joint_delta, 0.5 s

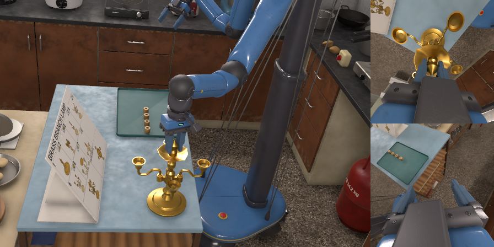R joints 50 0 117 52 -109 -71, 417 -362 264, 55 50 -67, 67 -74 0, 94. L joints 47 37 72 0 -109 -116, 463 627 247, 0 0 -100, -93 -37 0, 28. Torso joints 842. Base. Camera 640 1757 1126, -15 -81 -56, -99 10 12

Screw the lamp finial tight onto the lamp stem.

R501500499500500500500 L499499501499500410522 B500500500
